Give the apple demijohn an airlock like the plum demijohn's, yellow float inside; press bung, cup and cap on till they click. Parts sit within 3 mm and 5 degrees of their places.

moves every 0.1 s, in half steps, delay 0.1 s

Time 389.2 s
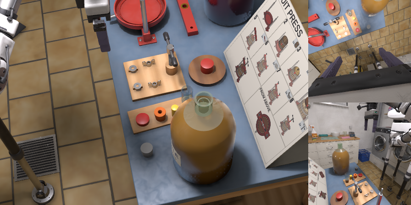C555 R459719445500600500509500400110e414704511

hold
R503508500
R506520501e493502505
R511542502e479496508
R517560503e480504510
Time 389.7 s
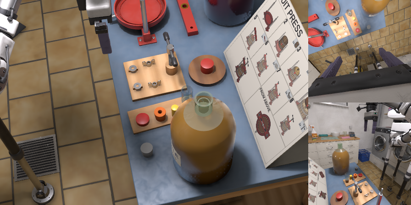C555 R459722445500600500509500400110e413704511

R522582504e496526515
R531600505500500500489e510546517
R533610506e516552518
R533612506500500500477e516556516
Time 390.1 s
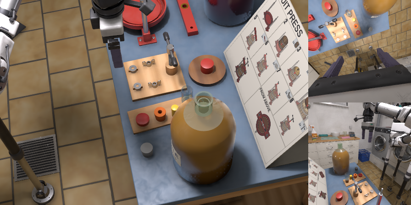C555 R464739446500600500509500400099e412708514

R532610504e515554514
R533612506499500498470e515554511
R532610507
R529610509499500498489
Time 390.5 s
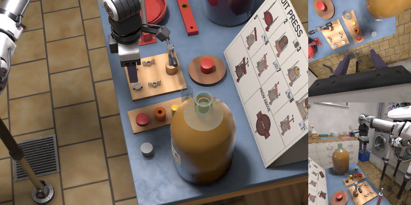C555 R471762447500600500509500400055e415719516

R529612509
R530614508
R529614506502500499500
R531612505
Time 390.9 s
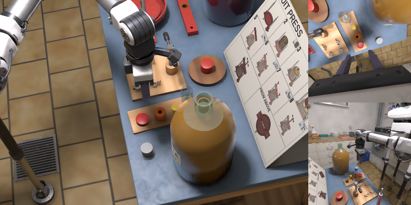C555 R477785449500600499509499400051e418731518

R530602503
R528588505
R521566505
R515544504
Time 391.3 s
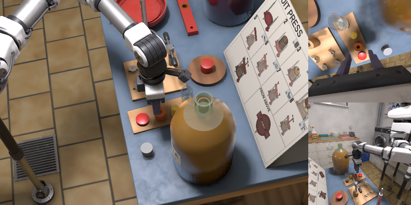C555 R483805450500600500509500400051e422741517

R508524501
R504510502
R501502502
hold
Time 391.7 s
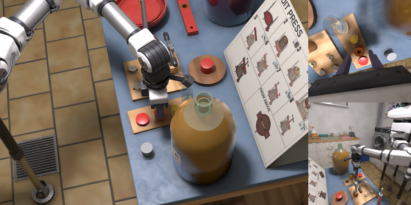C555 R484810450500600500509500400051e423744516

hold
R500506500
R498514501
R498524501
R498528501
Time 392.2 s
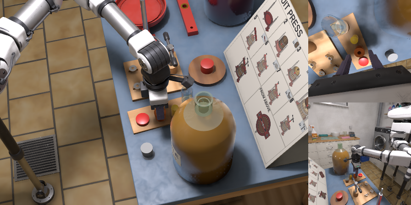C555 R484811450500600500509500400051e423745516

R498528501
R498522501500500500460
R498512501500500500460
R500506500500500500460
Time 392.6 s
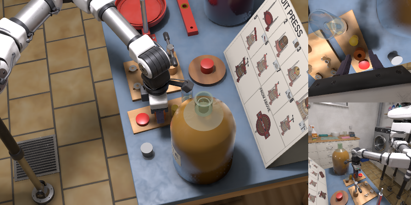C555 R484816450500600500509500400051e423747516

hold
R500502500500500500460
R500500500500500500466
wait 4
R501488502
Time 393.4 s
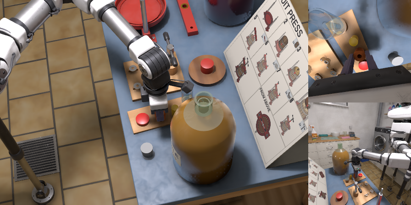C555 R484817450500600500509500400033e423748516

R501472502
R498448497
R495430489
R496412481
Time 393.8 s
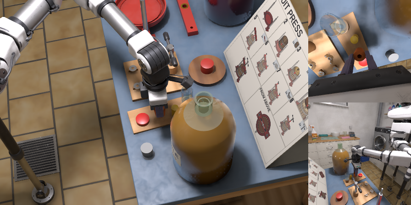C555 R484810450501600500509500400033e423745517

R500400476e515456490
R507392473
R515390470
R522390469
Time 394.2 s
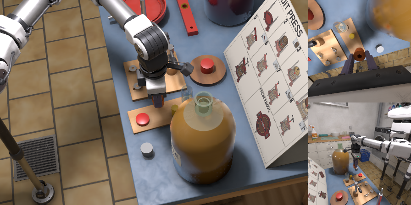C555 R484789445501600500509500400033e425736515

R525392470
R531396471
R532398470
R537398469
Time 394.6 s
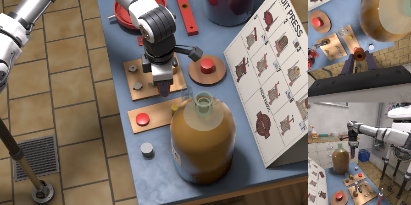C555 R489770440500600500509500400033e431724509

R538398468
R540402464
R543408460
R547426452
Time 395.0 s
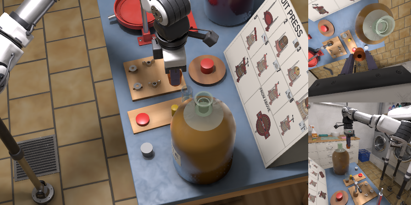C555 R497747432500600500509500400033e439714499

R550446447
R551474444
R548492446
R539504458
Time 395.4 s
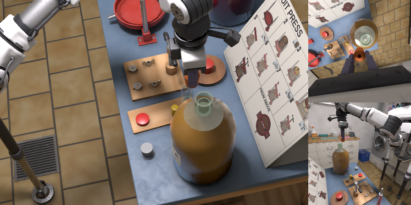C555 R507738421500600500509500400033e447708485

R528506470
R514506485
R505502494
hold
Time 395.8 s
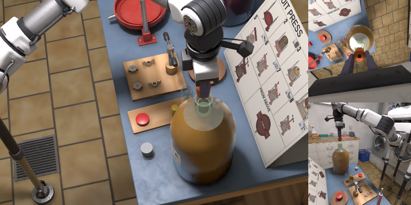C555 R512739416500600500509500400033e452708478

hold
R500512503
R501522502
R501532502
R503534500
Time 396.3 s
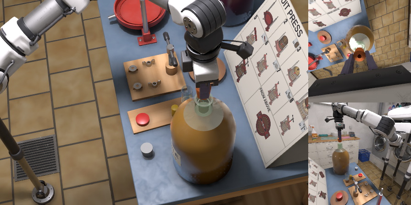C555 R512740416500600500509500400033e452709478

R502532499
R500526500
R500526500
R498528501
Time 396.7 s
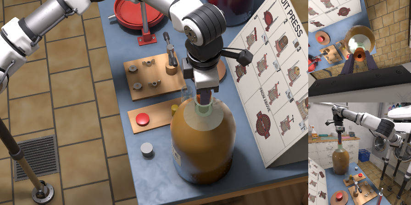C555 R512746416501600500509500400033e453712480

R500528500
R501524502
R501514502
R501508502
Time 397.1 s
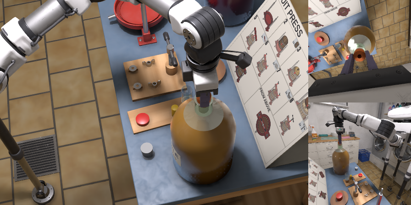C555 R512748416501600500509500400033e453713480

R501500502
R501496502
hold
R501494502
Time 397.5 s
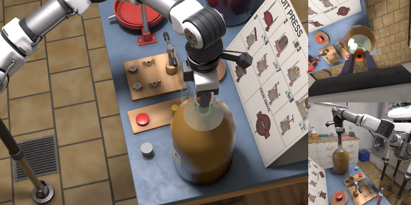C555 R512748416500600500509500400033e453713480

hold
hold
R501494502500500500514
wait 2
R500498500
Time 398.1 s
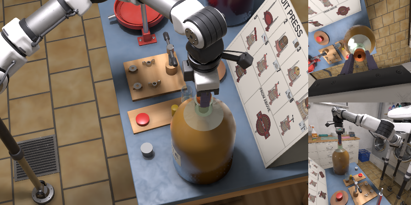C555 R513748416500600500509500400041e453713480

hold
hold
R500492500
R499480498
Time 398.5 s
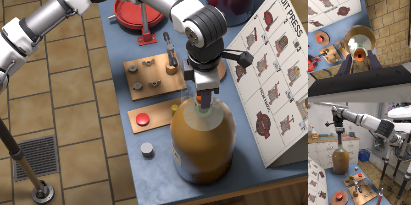C555 R513747416500600500509500400047e453712480

R498466504
R498460514
R496464535
R492476557
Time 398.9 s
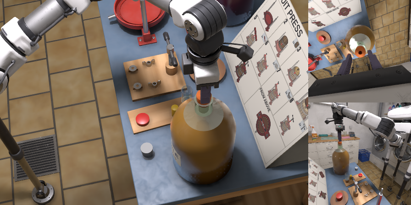C555 R512742417500600500509500400047e452710479

R487496575
R485516582
R484544580500500500504
R486568576
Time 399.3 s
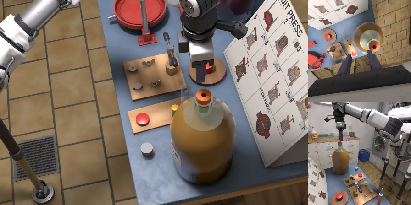C555 R510740431500600500509500400047e446710488

R487590568
R489602557e468546552
R488606548
R488606545
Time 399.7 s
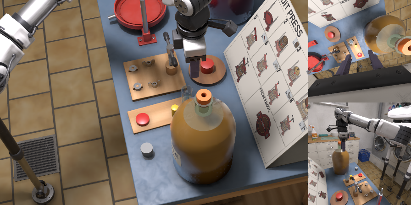C555 R508757445500600500509500400051e439719500

R489606543
R490608541
R492600537500500500503
R495590531
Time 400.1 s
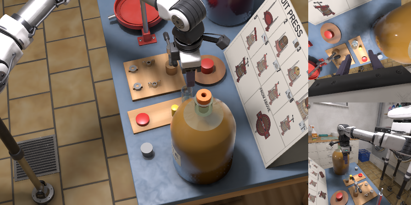C555 R505778453500600500509500400051e434730508

R495570521
R496550515
R499528508502500499496
hold
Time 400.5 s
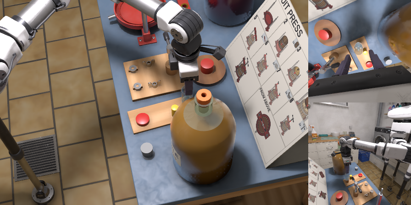C555 R504793458500600500509500400054e431737511

R500502500500500500500
R500500500500500500506
hold
hold
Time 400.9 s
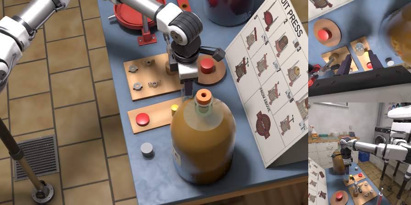C555 R504795459500600500509500400050e431738512

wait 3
R500506500
R500514500
R498524501
R498530501
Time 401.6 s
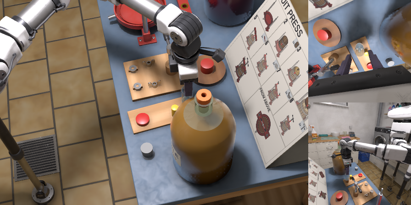C555 R504796459501600500509500400050e431739512

R498534501
R500534500
R500528500
R502520499500500500460
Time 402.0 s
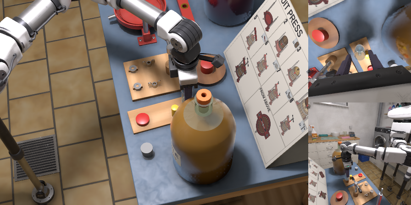C555 R504802459500600500509500400050e431742512

R502510499500500500460
R502506499500500500460
hold
R500502500500500500460
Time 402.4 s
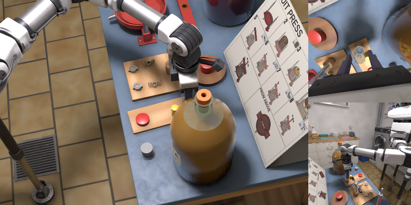C555 R504805459500600500509500400048e431743512

hold
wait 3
R501488502
R501476502
R502454499
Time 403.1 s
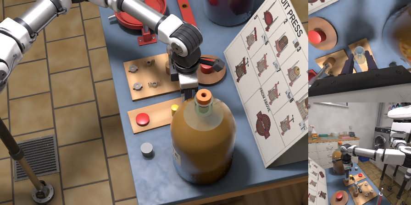C555 R504806459500600500509500400032e431743512

R502436496
R503414488
R503400480
R502394472
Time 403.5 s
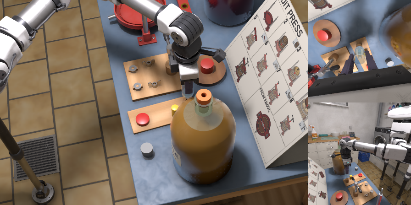C555 R505795458501600500509500400032e431737511

R503396466
R505398462
R507398458
R506398454
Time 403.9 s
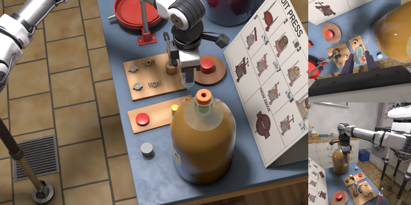C555 R505772452501600500509500400032e435726507

R507400451
R508400450
R510400446
R510402441
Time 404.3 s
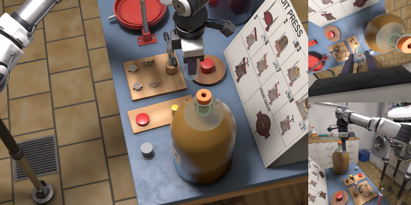C555 R507751442500600500509500400032e440715498

R512406437
R515416435
R518430433
R517454434
